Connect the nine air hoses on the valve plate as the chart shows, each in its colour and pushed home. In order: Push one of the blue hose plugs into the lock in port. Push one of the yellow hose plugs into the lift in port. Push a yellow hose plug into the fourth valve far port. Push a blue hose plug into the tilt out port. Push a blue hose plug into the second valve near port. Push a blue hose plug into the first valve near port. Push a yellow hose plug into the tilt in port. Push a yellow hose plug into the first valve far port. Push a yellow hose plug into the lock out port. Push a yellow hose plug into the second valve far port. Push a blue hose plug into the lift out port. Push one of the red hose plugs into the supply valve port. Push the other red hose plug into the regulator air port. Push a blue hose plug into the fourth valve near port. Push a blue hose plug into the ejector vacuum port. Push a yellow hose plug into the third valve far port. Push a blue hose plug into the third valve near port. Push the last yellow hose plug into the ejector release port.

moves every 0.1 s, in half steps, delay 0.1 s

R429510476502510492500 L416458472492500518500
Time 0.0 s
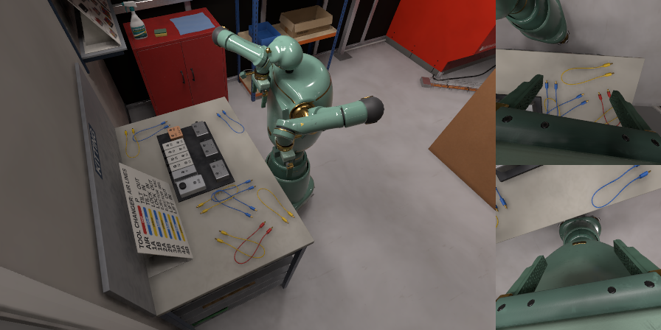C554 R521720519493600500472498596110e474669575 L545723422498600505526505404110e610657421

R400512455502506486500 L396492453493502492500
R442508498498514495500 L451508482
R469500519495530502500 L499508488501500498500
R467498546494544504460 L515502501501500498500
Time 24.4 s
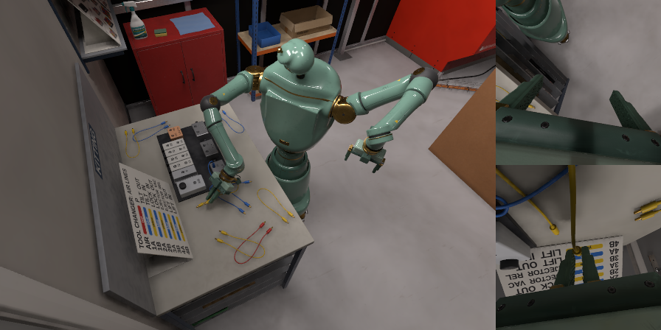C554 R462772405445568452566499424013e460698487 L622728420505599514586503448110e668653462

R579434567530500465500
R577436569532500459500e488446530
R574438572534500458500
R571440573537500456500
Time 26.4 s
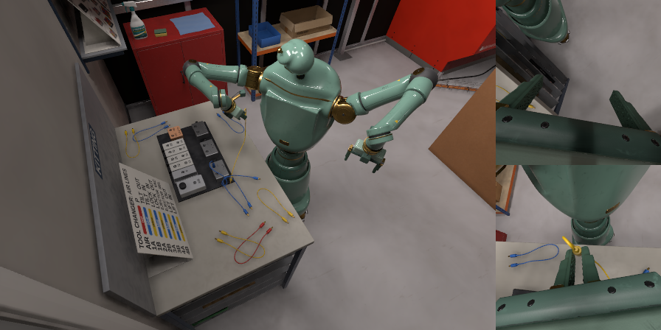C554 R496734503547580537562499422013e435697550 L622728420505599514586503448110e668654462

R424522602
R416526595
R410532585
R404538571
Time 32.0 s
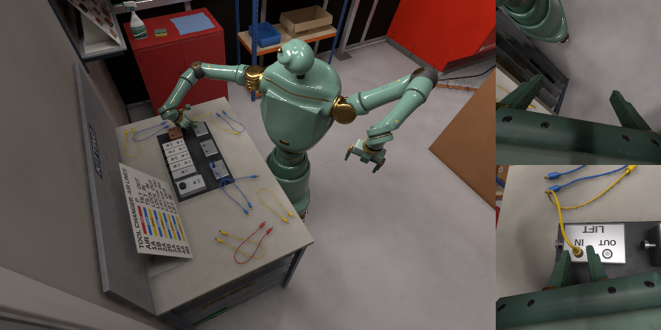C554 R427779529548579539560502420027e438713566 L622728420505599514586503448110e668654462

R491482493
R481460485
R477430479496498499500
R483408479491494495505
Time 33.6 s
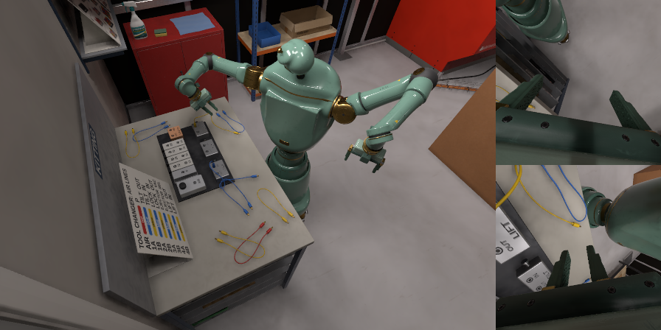C554 R461751524560580499575444535028e451715592 L622728420505599514586503448110e668654462

R577536500434454498500e553540548
R574546502435456501500e560542547
R572564501436458505500e566544545
R568580500440460506500e566540541
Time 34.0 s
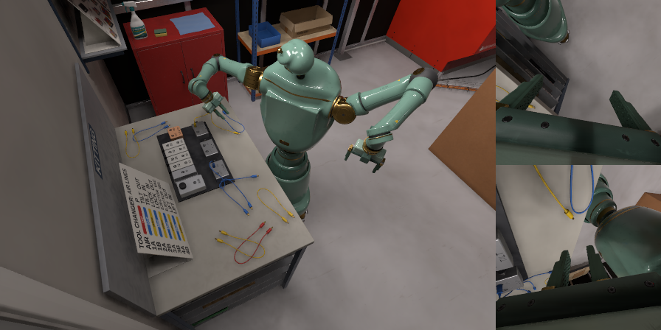C554 R478761525563576482553475581028e464725604 L622728420505599513586503448110e668654462

R554592500453470506500e552528529
R535592499467480506500e536522518
R517574498482490503500
R506548500493496502500
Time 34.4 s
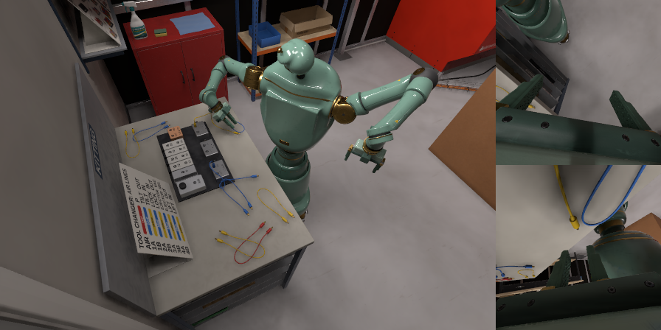C554 R486778525565572474539498592028e471730607 L622728420505599514586503448110e668654462

R502524501
hold
hold
hold
hold
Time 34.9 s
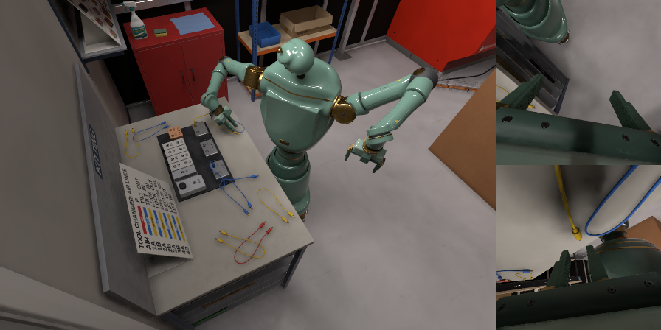C554 R487782525564572474538500592028e471730607 L622728420505599514586503448110e668654462

R501516502500496500492
R501534504498492499500
R501538504e480486490
R499532502499498502500e477480487
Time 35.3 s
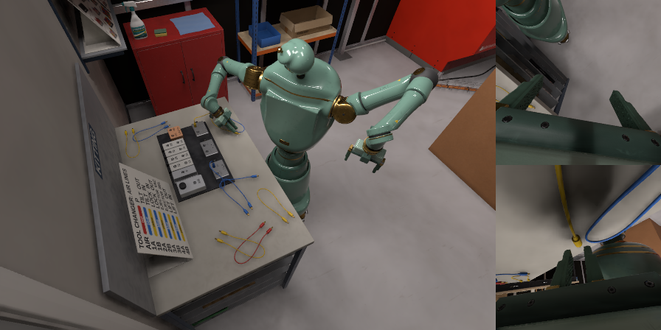C554 R487788525566571475535500594020e469729606 L622728420505599514586503448110e668654462

R499522502e479476492
R500512500e487484494
R500506500
hold
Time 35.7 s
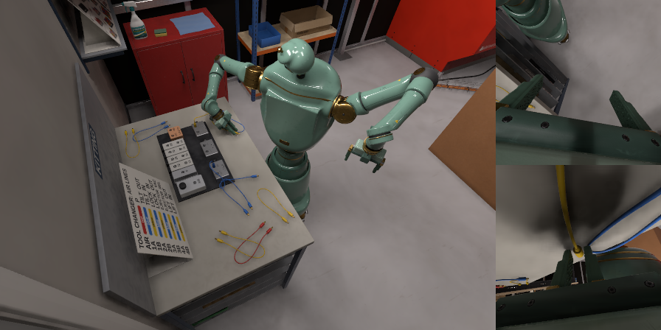C554 R487791525565572476535500594020e466726605 L623728420505599513586503448110e668653462

R500506500500500500480
hold
hold
hold
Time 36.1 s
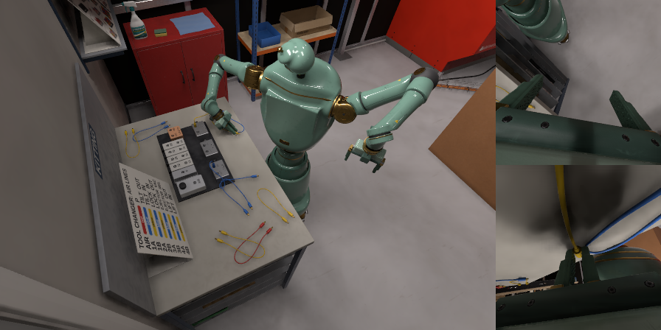C554 R487791525566571476535500594012e465725604 L623728420505599514586503448110e668653461

hold
hold
R496484499
R490460497503500505500
R470436490513502512500
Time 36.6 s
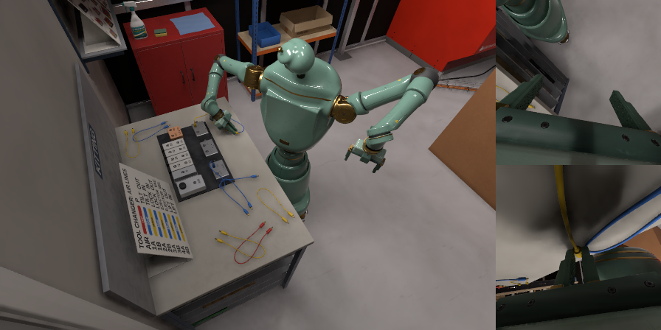C554 R486788525565572476535500594012e466724605 L622728420505599514586503448110e668653461

R443426480526504520500
R419434471534506526500
R404446465537508531500
R396458463539510533500
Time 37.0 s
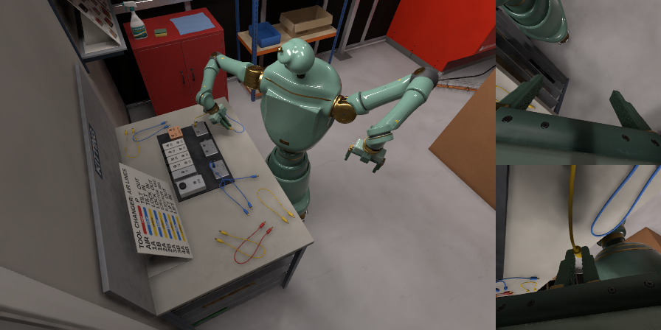C554 R476776522555583487538490592012e458719599 L623728420505599513586503448110e668653461

R394466463539510538500
R393474460538512542500
R393478460536512543500
R391484460535512545500
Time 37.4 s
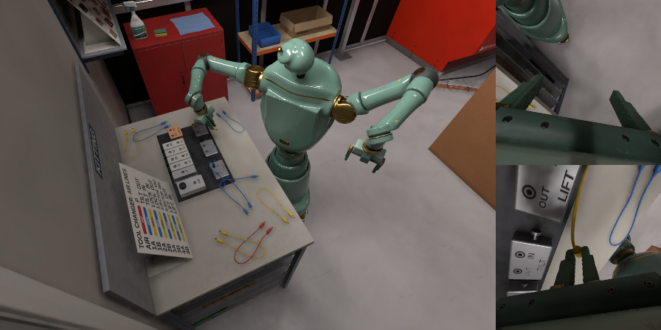C554 R451769513528595511550476583012e441709577 L622728420505599513586503448110e668653461

R389486459535512547500
R388490461532512548500e472462399
R388494461530512550500
R386496460527512553500
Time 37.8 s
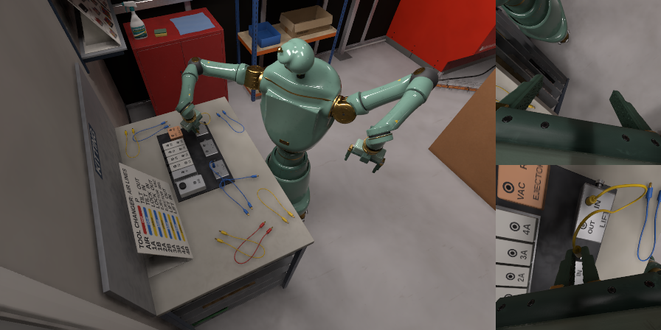C554 R431767506503595530563475574012e436704561 L622728420505599513586503448110e668653462

R390500462525512552500
R394504463523508552500
R403508467520506549500
R419512471516504542500
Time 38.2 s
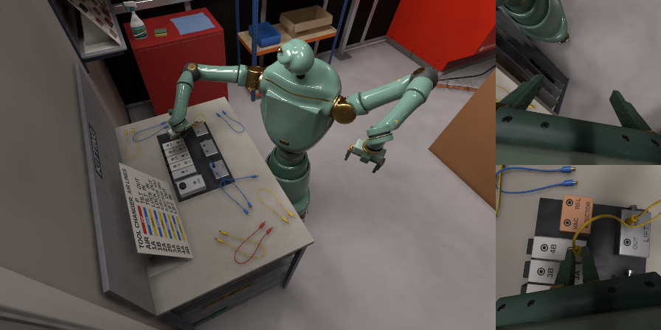C554 R406767497470581550576489564012e435700535 L622728420505599513586503448110e668654462

R437516479510504532500
R458518486506502522500
R477516494503500513500
R488508499
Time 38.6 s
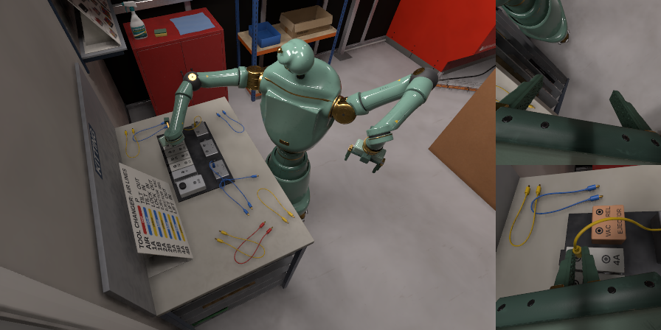C554 R395771493457571556579500562012e437702527 L622728419505599513586503448110e668654462

hold
R500500500
R502500501
hold
hold
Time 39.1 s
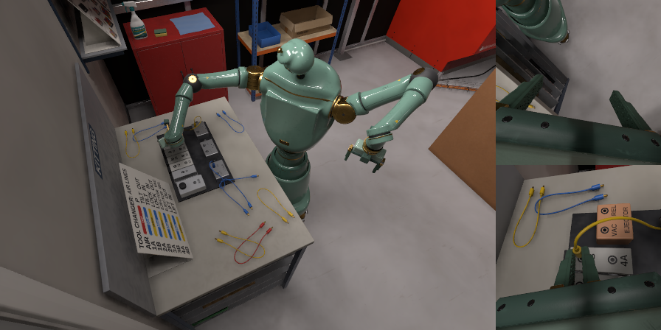C554 R393772492455570555578502562012e437704526 L622728419505599514586503448110e668654462

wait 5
R500508500502500501500
R500514500504498501500
R500514500
R500510500
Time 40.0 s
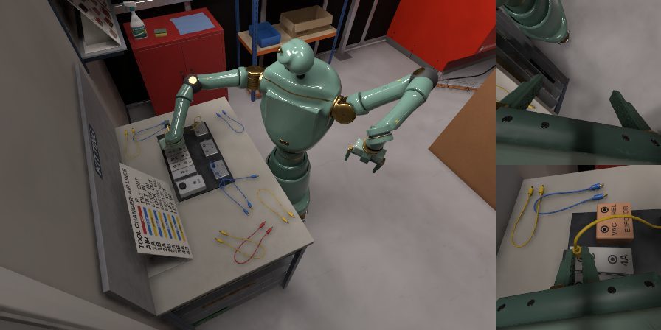C554 R393774492454569556578501563012e437705524 L622728419505599514586503448110e668654462

R500512500
R500514500
hold
R499506504
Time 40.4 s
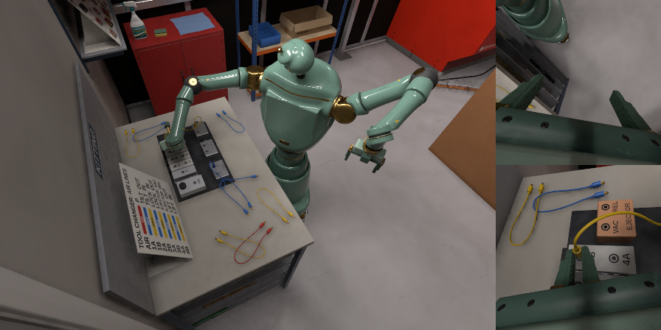C554 R394776492454568556578501563012e437706524 L623728420505599513586503448110e668654462

R499502504500500500500
hold
R499504502
R499510502
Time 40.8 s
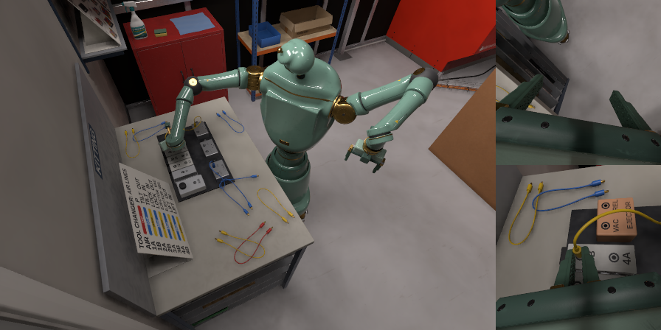C554 R394776492454569556578501563012e437706524 L623728419505599514586503448110e668654462

R499518502
R499522504
R499524504
R499520504
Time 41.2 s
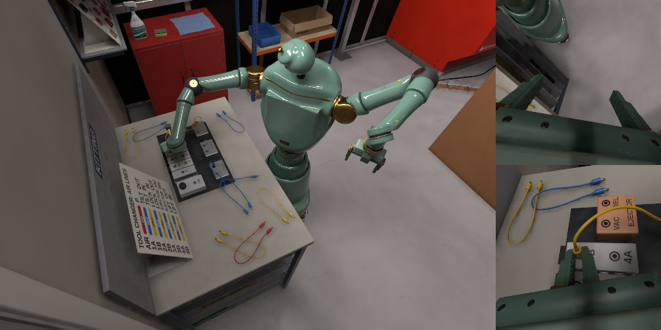C554 R394778492453568557578502563012e437708523 L623728420505599513586503448110e668654462

hold
R499512504
R499506504
hold
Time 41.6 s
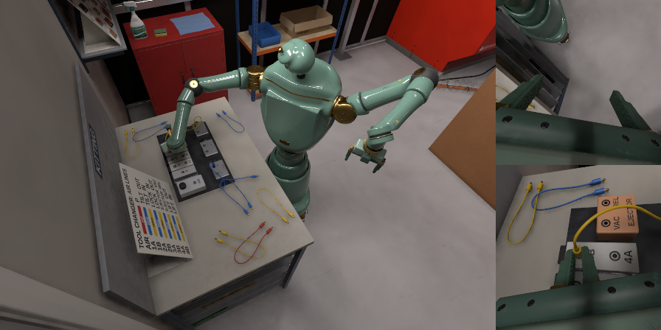C554 R394778492453567557578501563012e437708522 L623728420505599514586503448110e668654462

R499504504
hold
hold
R499500504
R499496504500500500514
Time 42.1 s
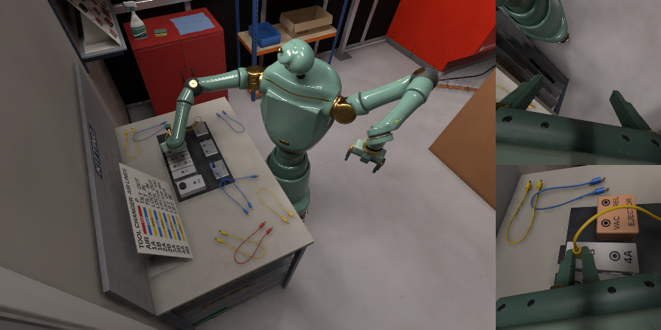C554 R394778492454568556578501563012e437707523 L623728419505599514586503448110e668654462

hold
hold
hold
hold
hold
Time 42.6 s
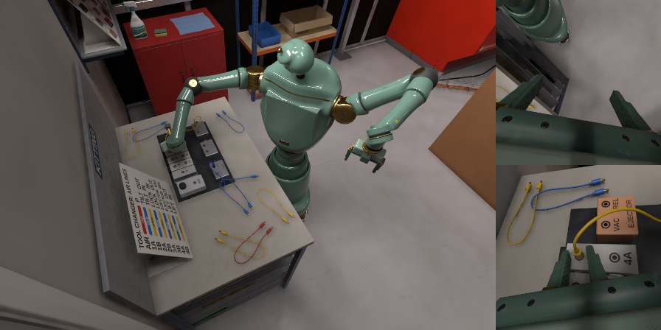C554 R393778492453568557578501563026e437707523 L622728419505599514586503448110e668654462

hold
hold
hold
R501498498
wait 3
R511486491
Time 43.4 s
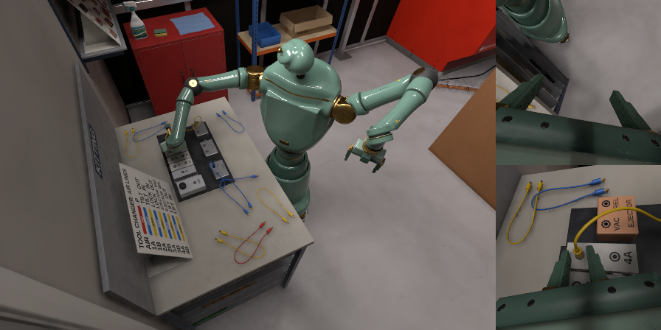C554 R393778492453568557578501563026e437707523 L622728420505599514586503448110e668654462

R520466479
R530436467
R533412463499500498505
R537394464491500495500
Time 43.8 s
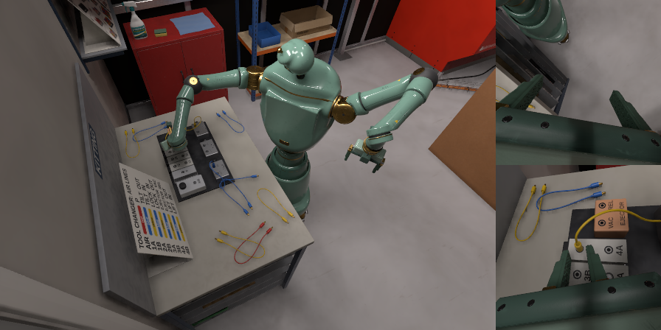C554 R399766486454569556578501563030e439699520 L622728419505599514586503448110e668654462

R544392467481502493500
R564412455472502488497
R583440438465500484500
R597476425460502481500e497504503
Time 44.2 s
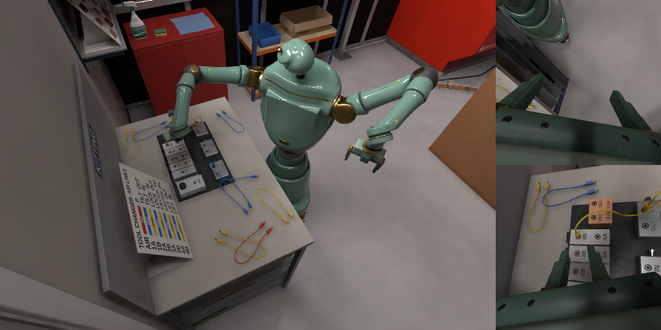C554 R409749478458579545578506562028e440690523 L622728420505599514586503448110e668654462

R603502420456502478500e491530502 Le500500500
R604520423454502477500
R604526423453504475500
R604528423452504472500
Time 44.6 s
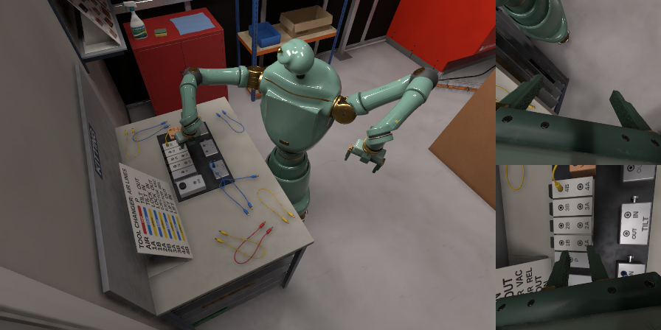C554 R430750461472594518580513558028e439693524 L622728419505599514586503448110e668654462

R603528420450504472500
R600528422450504472500
R600530422450504470500
R602530422451504468500
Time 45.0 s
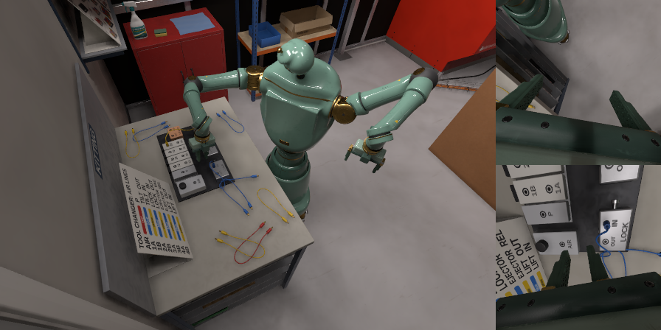C554 R452756445491598485585516551028e437705523 L622728420505599514586503448110e668654462

R603528420453504466500
R603528420453502466500
R603530420455502467500
R603530420457502467500
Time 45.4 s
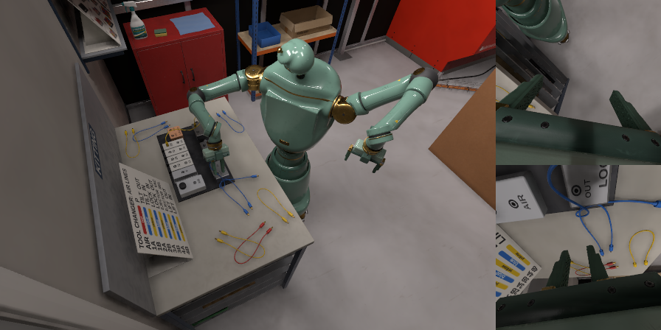C554 R473762429511588454589511544028e439720521 L622728419505599514586503448110e668654462

R602532422458502470500
R600538424462500471500
R597544427466500472500
R584554436475500479500
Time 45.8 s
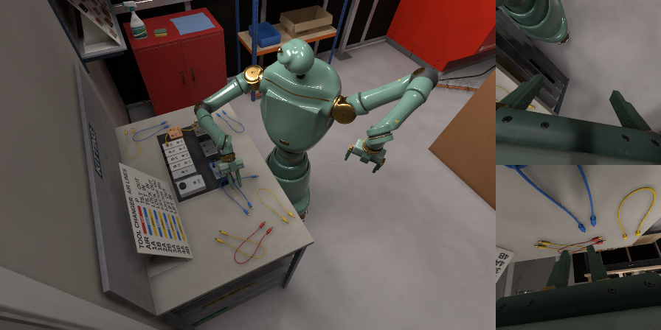C554 R494769413528569434591504542028e446737515 L622728420505599513586503448110e668654462

R566562450483500487500
R540556469489502493500
R520544487
R507524498
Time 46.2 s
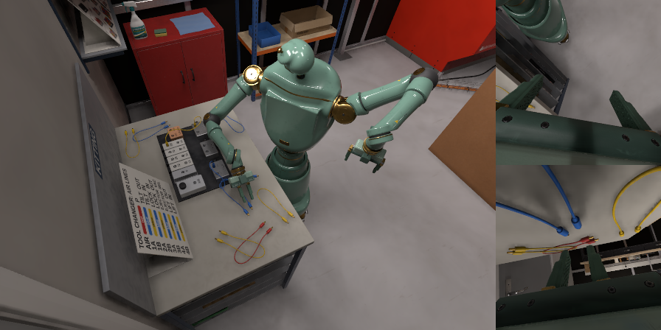C554 R506780404533559427591500542028e456750509 L622728419505599514586503448110e668654462

hold
R500502500
hold
R500502500500498500500
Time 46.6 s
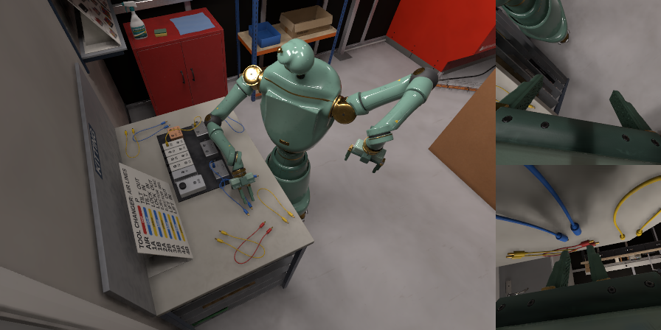C554 R507782403533559426591500541028e458753509 L622728419505599514586503448110e668654462

R503516505500494500500
R504532509500490500500
R504538507
R501532502
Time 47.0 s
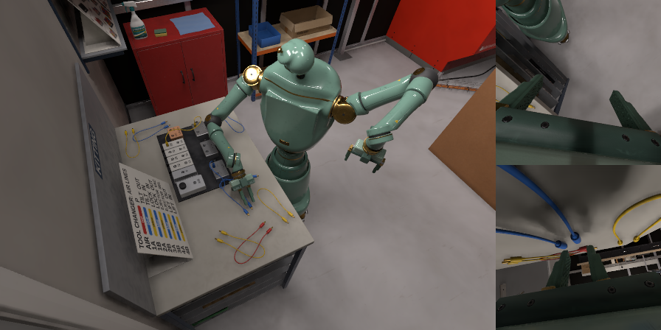C554 R507788404537559428589500546028e458754510 L622728420505599514586503448110e668654462

R502522501
R499514502
R499506502
hold
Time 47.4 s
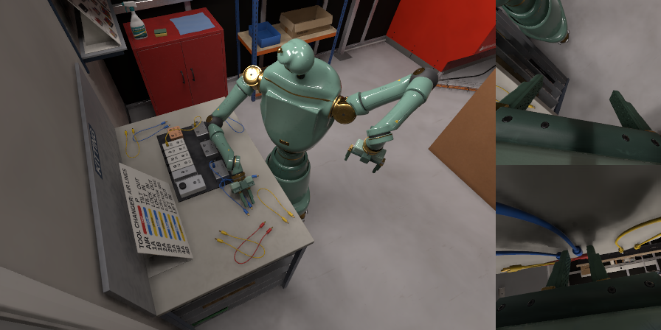C554 R507791405537559428589500546028e459755511 L622728420505599514586503448110e668654462

hold
R500498500500500500472
hold
hold
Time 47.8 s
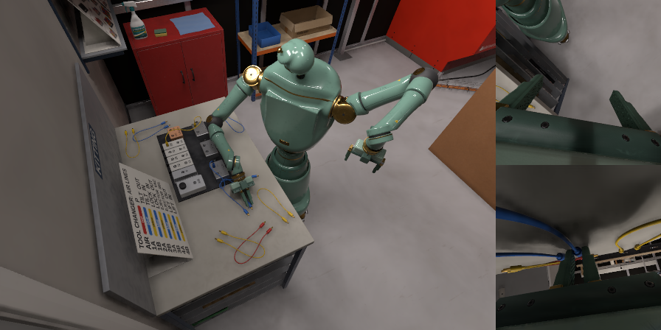C554 R507791405537559428589500546013e459755511 L622728420505599514586503448110e668654462

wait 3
R500478500
R498454506
R491428526
R479418552
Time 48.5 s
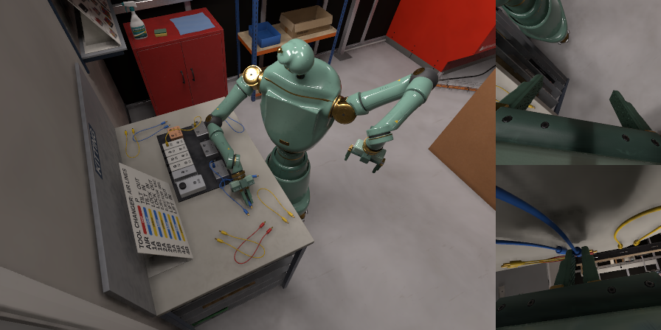C554 R507785405537559428589500546013e456752512 L622728419505599514586503448110e668654462

R468418580
R459428597499498502500
R454440606498494508500
R451450605496490515500
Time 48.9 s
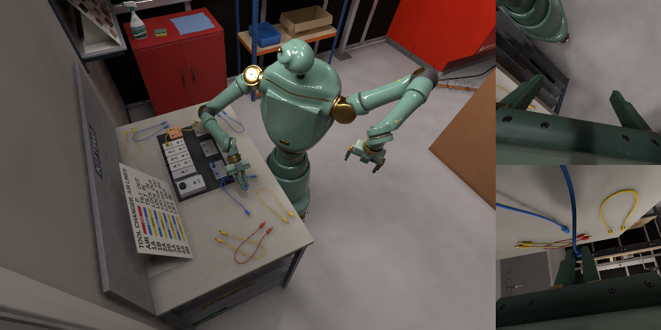C554 R499769422536559427589502546013e444744528 L622728420505599514586503448110e668654462

R453462595492480531500
R457472581487470546500
R463480569487464555500
R465484561488462559500
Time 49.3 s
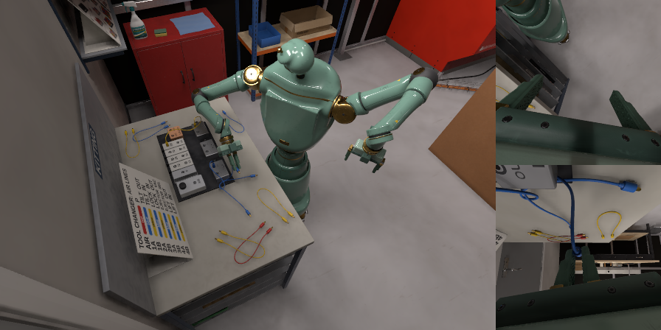C554 R491762439533561428580522555013e439735542 L622728420505599514586503448110e668654462

R468488556487462561500
R469488552487460561500
R470490548490458559500
R469492545492458560500
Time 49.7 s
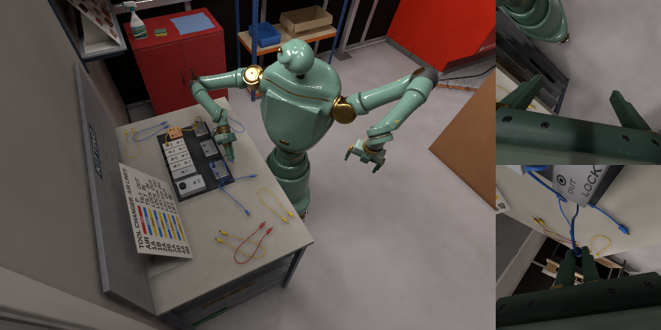C554 R483759452524567430540559570013e436722556 L622728420505599514586503448110e668654462

R467496543494458561500
R468496541494456561500
R469498539496456559500
R465502538499456558500
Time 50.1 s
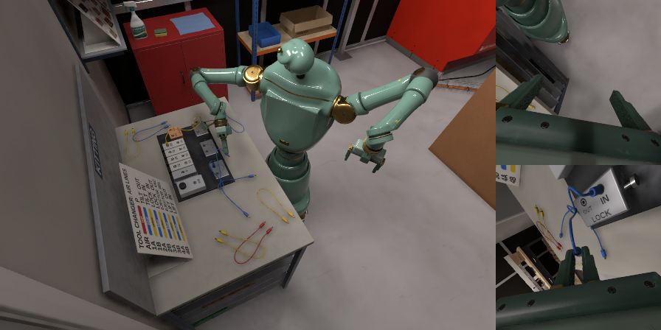C554 R476758460516572432488570571013e437716564 L622728420505599514586503448110e668654462

R463506537499454558500
R461508537501452556500
R459510536501452556500
R456512533503454557500
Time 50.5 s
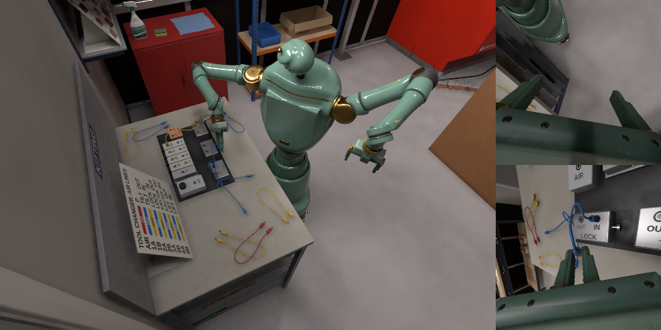C554 R468759468508576436440555558013e440712573 L622728420505599514586503448110e668654462

R451516534506454555500
R447520535506454554500
R444522537507454550500
R444524537507460543500
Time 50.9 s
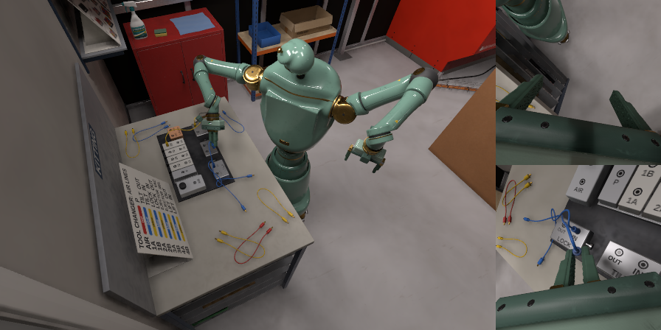C554 R458763475499579439408524532013e443709580 L622728420505599514586503448110e668654462

R452530532506470533500
R462536525504480522500
R477534515503488513500
R493526504
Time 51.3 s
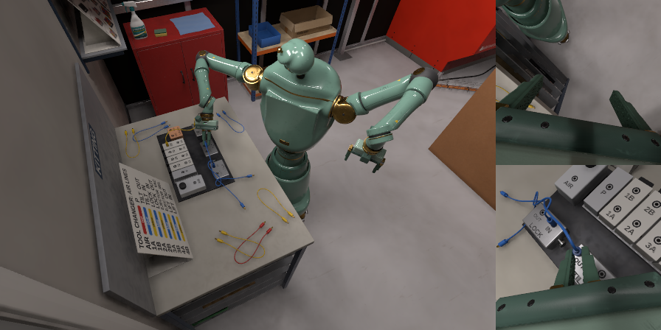C554 R449769481495580441401503514013e445707584 L622728420505599514586503448110e668654462

R500514500
R502504501
hold
hold
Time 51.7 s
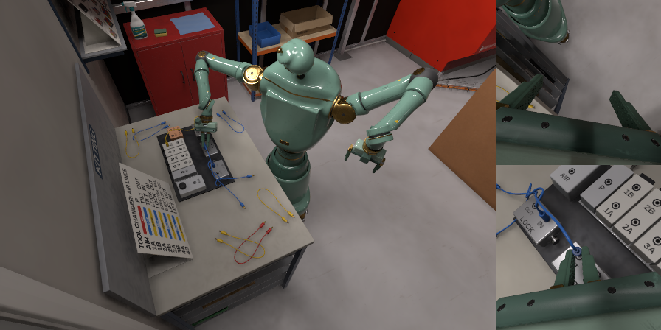C554 R448772481494580441401501512013e445708583 L622728420505599514586503448110e668654462

R504510501
R506518502
R504516501
R502512501
